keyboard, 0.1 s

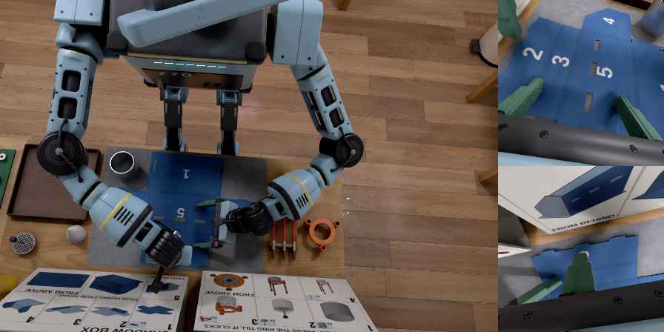R -117 1162 144, 0 100 0, -100 0 6, 0. L -48 1194 250, -77 63 4, 5 0 100, 110. Base. Camera 1212, 8 94 35, 100 -8 0

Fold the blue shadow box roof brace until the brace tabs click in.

R> a2 f5 s5 z38 L> r3 w1
